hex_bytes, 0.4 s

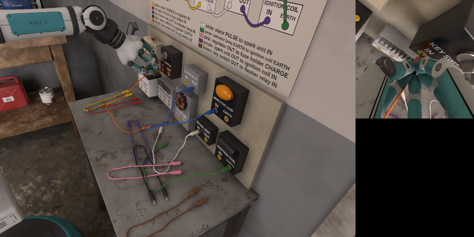R -75 339 768, 67 69 28, 31 9 -95, 9, tips 0 -12 147, 11 -4 147, 8 10 147, -7 10 147, -11 -4 147. Base. Camera 553, 3 59 80, 100 -5 0

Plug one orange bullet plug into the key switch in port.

81480281C800800800F4D800800800800800800800800800800800800800800800800800800
